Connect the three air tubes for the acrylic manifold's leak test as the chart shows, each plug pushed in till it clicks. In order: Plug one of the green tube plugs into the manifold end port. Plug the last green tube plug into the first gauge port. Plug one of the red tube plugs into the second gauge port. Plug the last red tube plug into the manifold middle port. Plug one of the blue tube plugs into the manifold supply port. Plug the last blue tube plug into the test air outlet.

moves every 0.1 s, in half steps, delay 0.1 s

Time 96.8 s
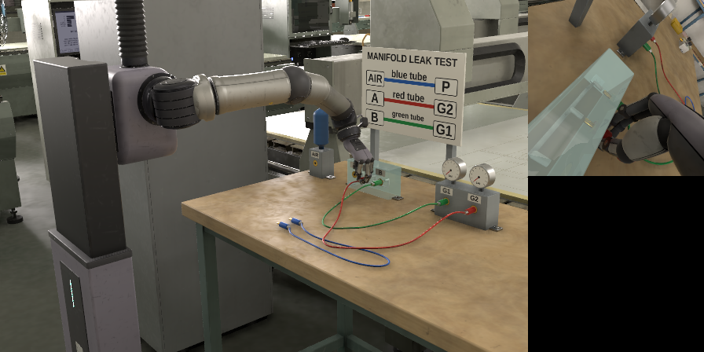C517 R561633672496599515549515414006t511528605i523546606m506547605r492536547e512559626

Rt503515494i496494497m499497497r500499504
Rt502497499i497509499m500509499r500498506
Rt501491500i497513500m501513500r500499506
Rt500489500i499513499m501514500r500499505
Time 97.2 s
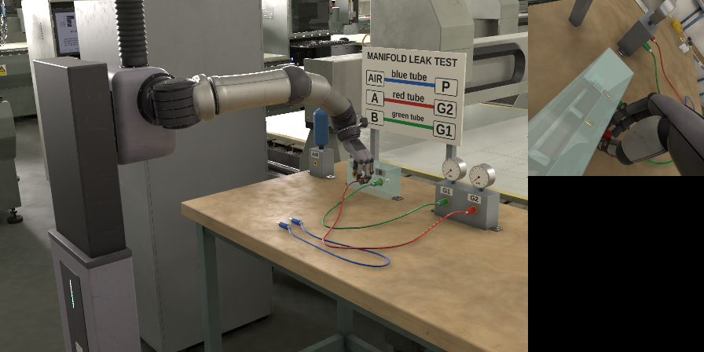C517 R561633672496599515549515414012t513526604i521550605m505551604r492535551e512559626

Ri499509500m500508501
Rt500496500i499504500
Rt500499500i499501500
R496486499t500501500
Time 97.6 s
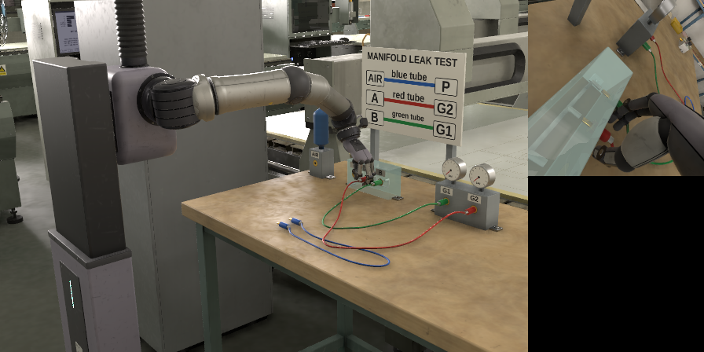C517 R561633672496599515549515414032t512517604i520561605m505561605r492534555e512559626

R490468495m500499500
R478450484
R460446469
R445448456
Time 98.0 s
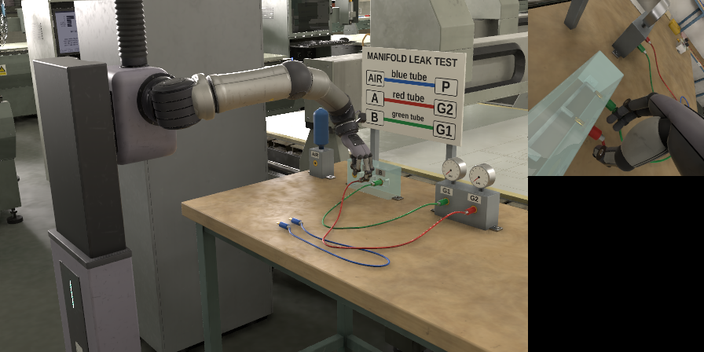C517 R559628671496599515549515414030t513518604i520561605m505561605r492534555e513556624

R430452444
R426458443
R432466449
R448476465
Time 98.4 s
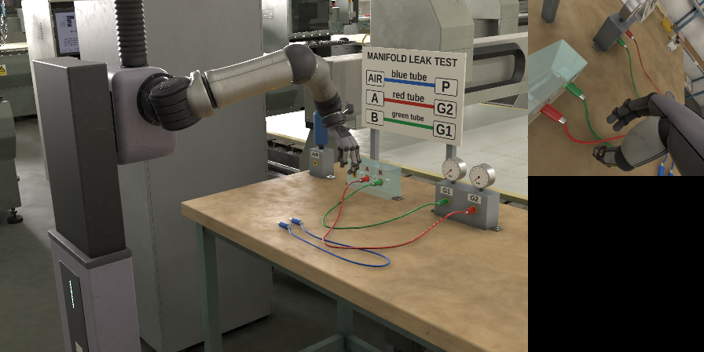C517 R549620662496599516549515414030t513518604i520561605m505560605r492534555e515545611

R470486481
hold
hold
hold
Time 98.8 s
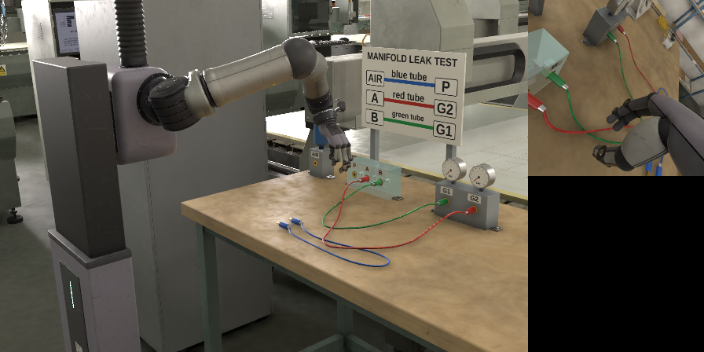C517 R544618658496599515549515414030t513518604i520561605m505560605r492534555e515541605

B500501500
B500510500
B499525499
B499540499
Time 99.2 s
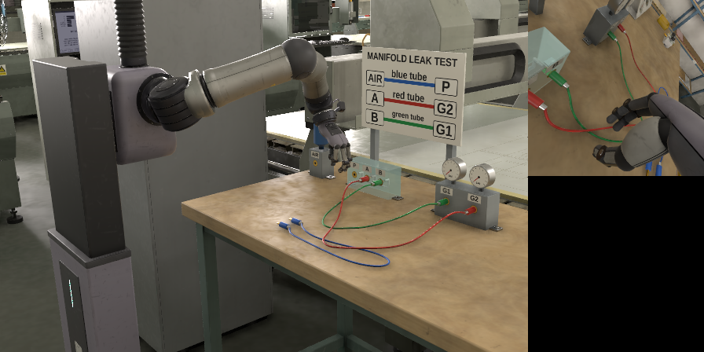C517 R543618659496599516549516414030t513518604i520561605m505560605r492534555e514541607

B499547499
B499546498
B499537498
B499521499
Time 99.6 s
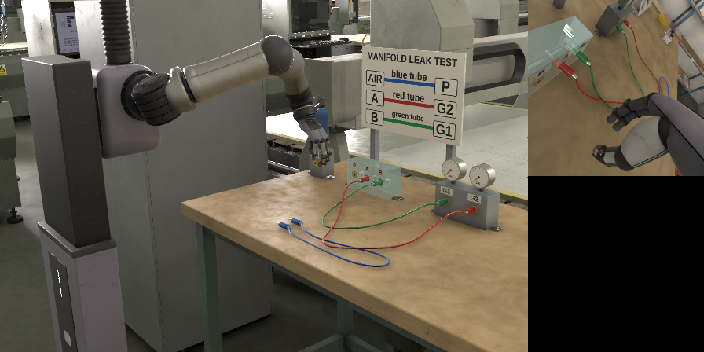C517 R530618675496599515549515414030t513518604i520561605m505560605r492534555e503541620

R502500493
hold
hold
hold
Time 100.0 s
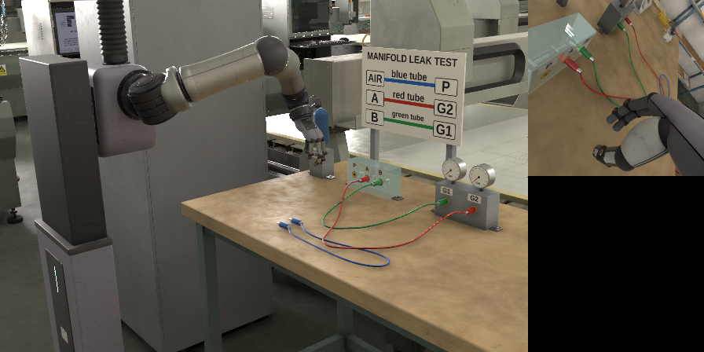C517 R529618676496599515549515414030t513518604i520561605m505560605r492534555e500541624

hold
hold
hold
R499496498500498500500
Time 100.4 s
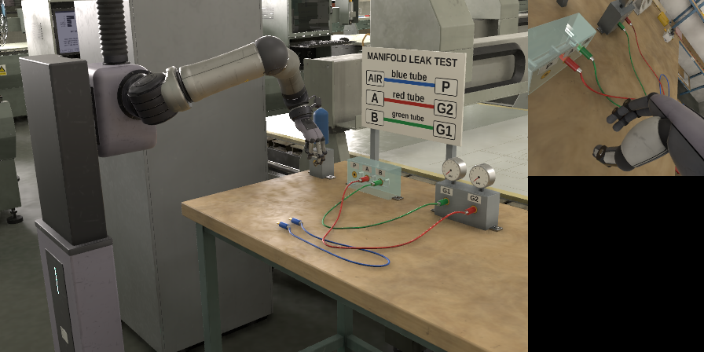C517 R529618677496599515549515414030t513518604i520561605m505560605r492534555e500541624

R502486489500486500500
R507474477500470500500
R514460461498450501500
R520450449498434501500
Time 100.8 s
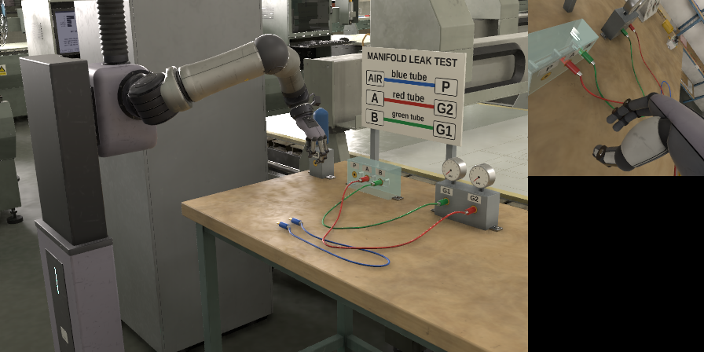C517 R530616674494599515557515419030t513518604i520561605m505560605r492534555e500540621

R521448438497424499500
R517452431499420498500
R509464421499418496500
R501476415498418494500
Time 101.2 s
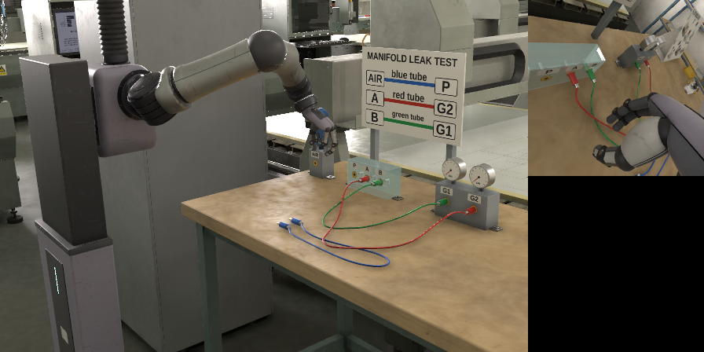C517 R533608664489599510586515450030t513518604i520561605m505560605r492534555e498537604

R491494406497418492500
R483508400497418492500
R471522396499420492500
R461532399499424492500
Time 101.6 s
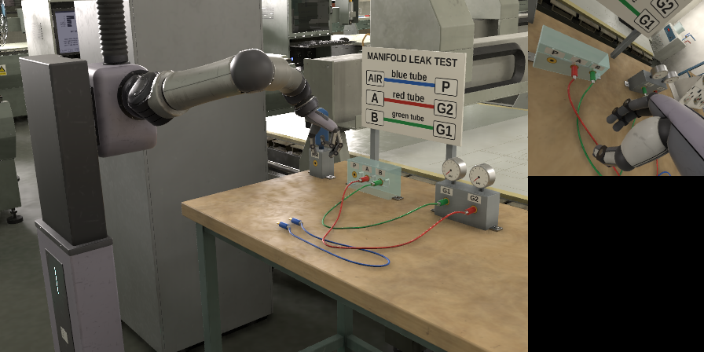C517 R532607647490599504599511495030t513518604i520561605m505560605r492534555e490544579

R452546396501426489500e368708385
R444556392501426489500e337700414
R439564383500430487500
R439568383500434487500
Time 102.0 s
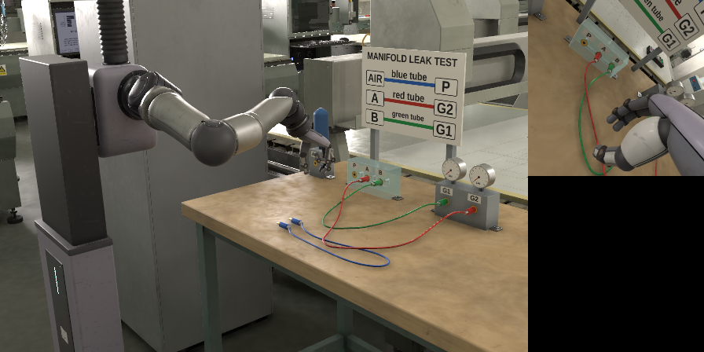C517 R525614630494600502592505538030t513518604i520561605m505560605r492534555e471576557

R449570414499450490500
R465572453497468492500
R480556486e461500492
R492534501
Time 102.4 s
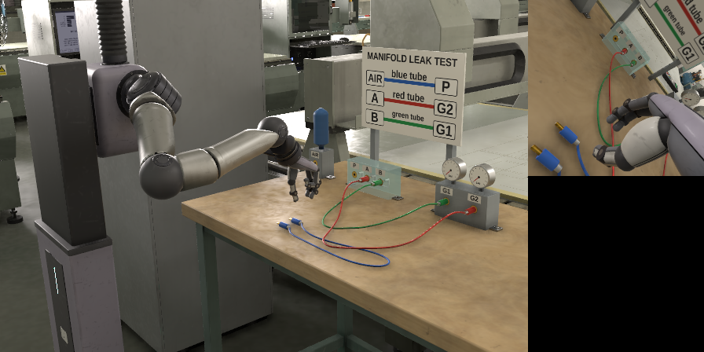C517 R517626616500600501579500562030t513518604i520561605m505560605r492534555e445591552

hold
hold
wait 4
R501500504
hold
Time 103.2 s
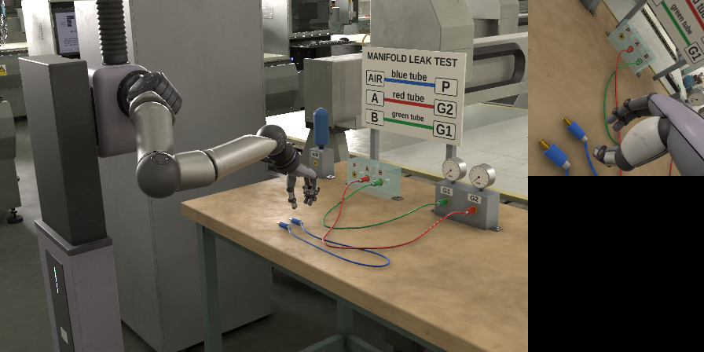C517 R516629616500600500578500562030t513518604i520561605m505560605r492534555e444590551

hold
hold
R495520510e502488495
R491542516500498500500e511478494
R488554521e516470490
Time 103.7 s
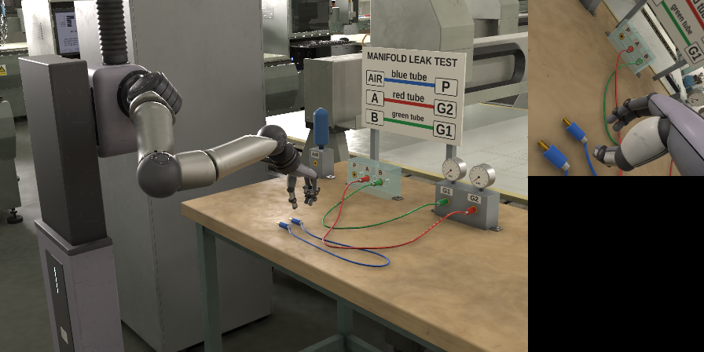C517 R516630617500600500578500562030t513518604i520561605m505560605r492534555e444589551

R489552518e521468493
R494542513e519472494
R496534508e516478497
R499528503e514482497
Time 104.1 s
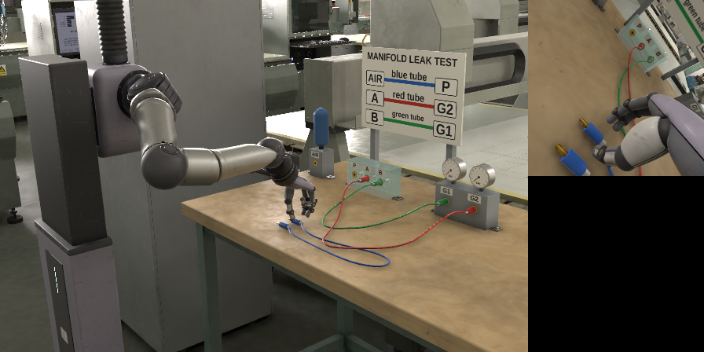C517 R515638619500600500578500563030t513518604i520561605m505560605r492534555e447584550

R501524502e512486498
R500516500e511490501
hold
hold
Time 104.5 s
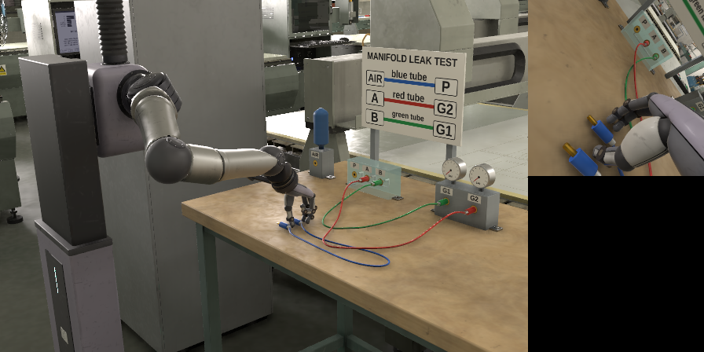C517 R515642620500600501578500563030t512518604i520561605m505560605r492534555e449582550

Rm501501500
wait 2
Rt500504500i500496500m500496500
hold
Ri500495500m500496500
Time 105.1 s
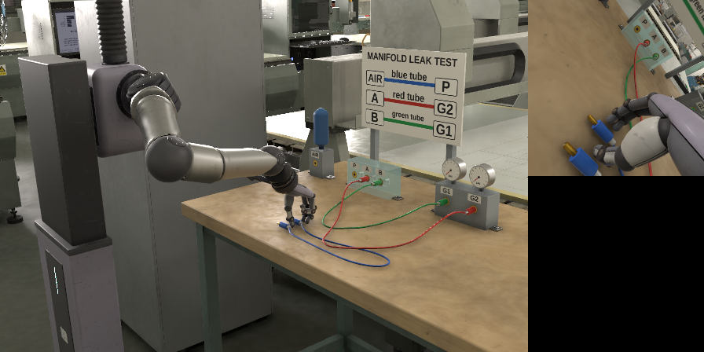C517 R515642620500600500578500563029t513518604i520560605m506559605r492534555e450581550

Rt500505500i500495500m500495500e504494501
R501504502i500495500
Rt500505500i500495500m500495500e508484497
R501502502t500506500i500495500m500495500
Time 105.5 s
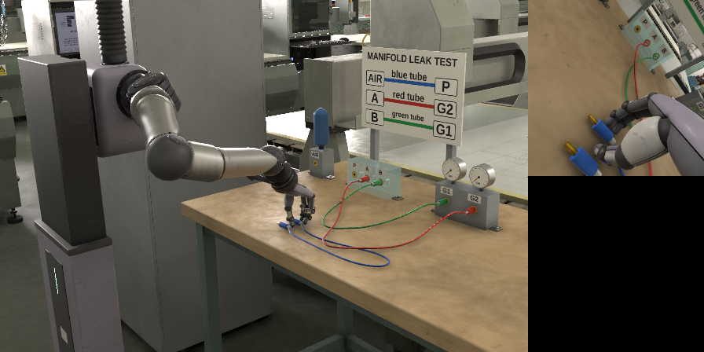C517 R514642619500600500578500563022t512519605i520554605m506554605r492534555e450580550

Rt500507500i500495500m500495500
Rt500507499i500495500m500495500
Rt500508499i500494500m500495500
R501500504t500508499i500494500m500495500
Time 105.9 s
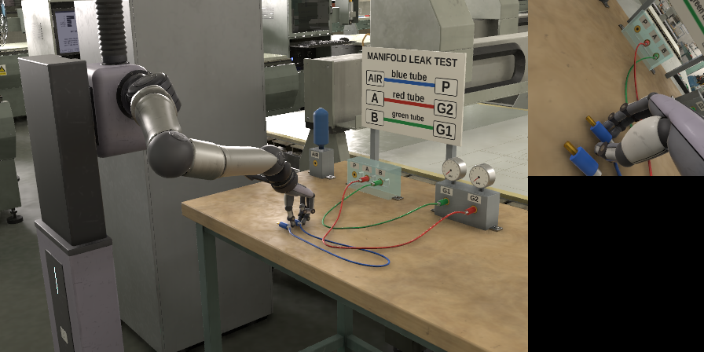C517 R514642619499600500578500563013t512522605i520548606m506548605r492534555e451579549

Rt500502500i500498500m500495500
R499498503t501508498i499497498m499498498
R499496503t502515495i498494497m499495497r500500498
R498490501t502519494i498492497m499495496
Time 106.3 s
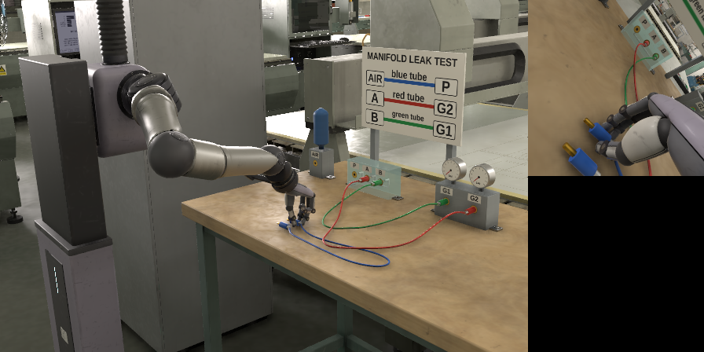C517 R515642620500600500578500563009t512524605i520546606m505545605r492534555e451579549

R500482500t502514495i498493497m500495497r500500497
R500472500t502513496i498492497
R500462500r500500498
R499452503m499494497r500500498
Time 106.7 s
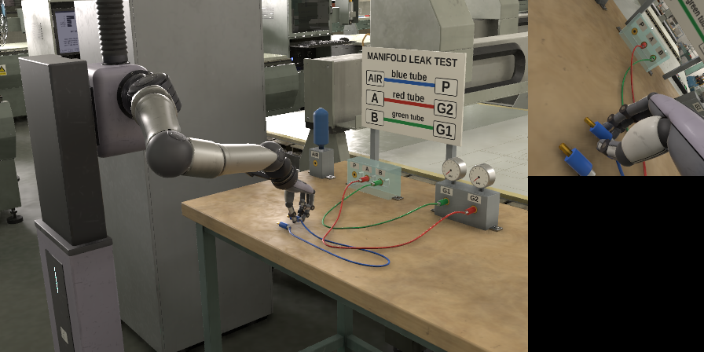C517 R515639619500600500578500563008t512526604i520547606m506546605r492534552e450579549

R497446503
R497454503r500500498
R497470503
Rt502514496r500500498
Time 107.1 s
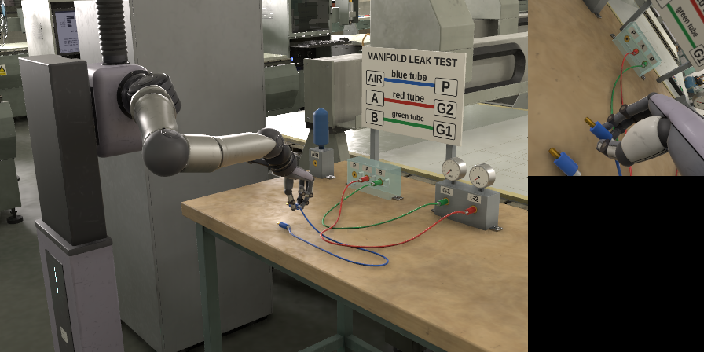C517 R514631619500600501578500563008t512526604i520547606m505545605r492534550e448578548

Ri498492497r500501498
R501498502
Rt502515495i498491496
R502496506500502500500r500501499
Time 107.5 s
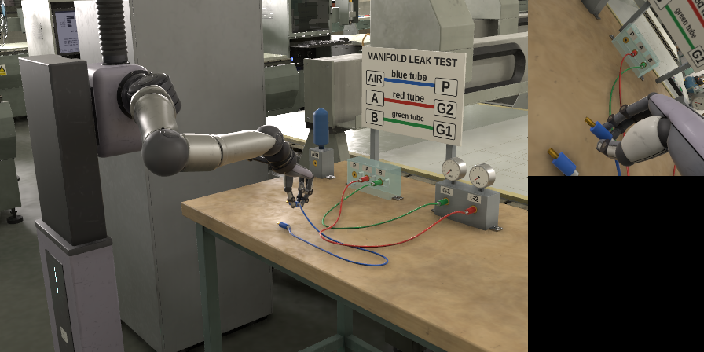C517 R514630619500600500578500563008t512526604i520547606m505545605r492535548e448578548

R512484521501516502500t502516495
R524468545499532503500m500493497
R538446574499554503500
R551430594499570503500t502517494i498491496
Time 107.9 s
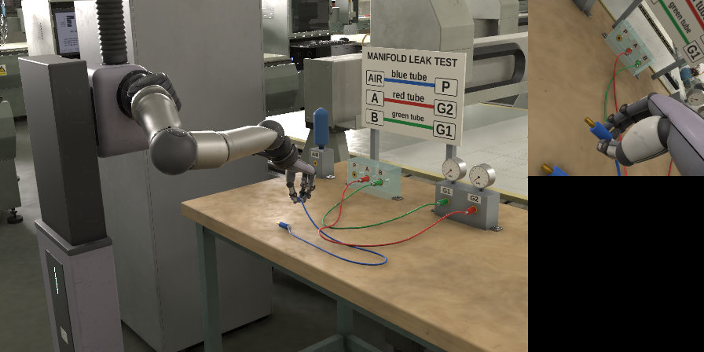C517 R516627623498600501584501554008t512526604i520546605m506545605r492536547e452577549

R558426601499582503500t502518494i498490496m499493496
R560432600499588503500
R549450593501590502500m499492496
R537472589501590502500
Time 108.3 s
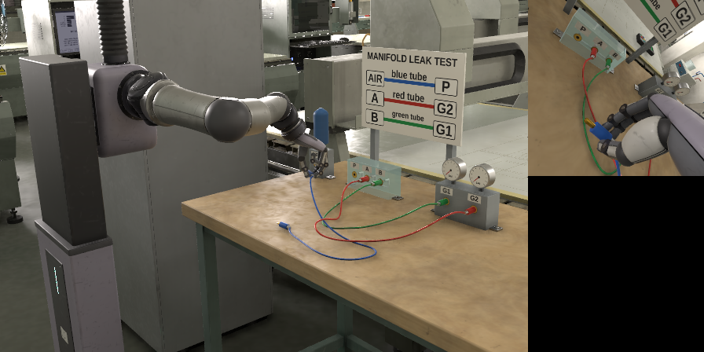C517 R526616639496600501599504512008t512526604i520546605m506545605r492536547e478565561

R523498581501590502500
R515520575501590502500
R506544568501588502500
R499562564503588501500
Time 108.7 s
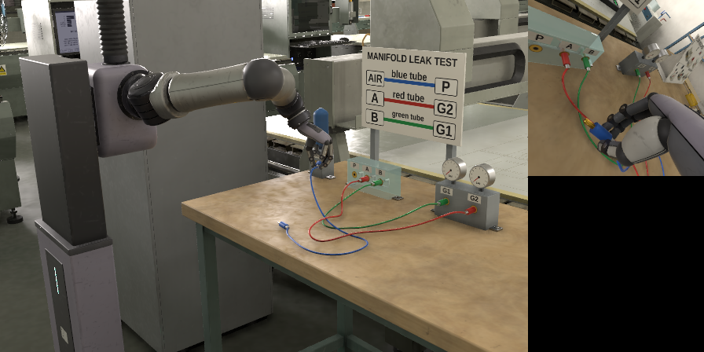C517 R531616652495600503592506461008t511526604i520546605m506545605r492536547e495549586

R493572560503584501500
R492570558503576501500t504518494
R507554557503558501500e515538599
R523538555502538499500e508536584
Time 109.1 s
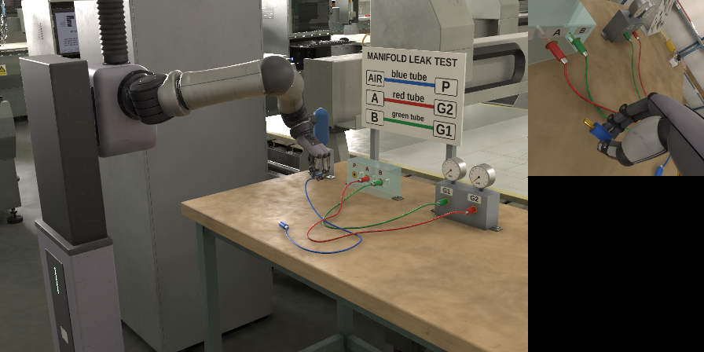C517 R530627663496600506564507423008t512526604i520546605m506545605r492536547e502551608

R541520552502520499500e502528569
R547510543e500524557
R537504528e500516536
R520500514e500508517
